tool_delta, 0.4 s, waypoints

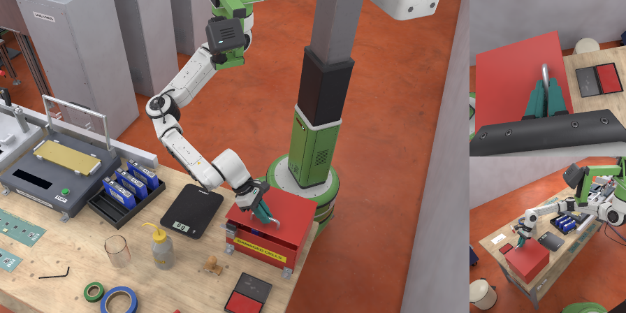R 97 1065 754, 53 80 -29, -43 -4 -90, 10. Camera 1271, 0 72 69, 100 0 0

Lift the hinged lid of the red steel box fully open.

R544450438494500496496
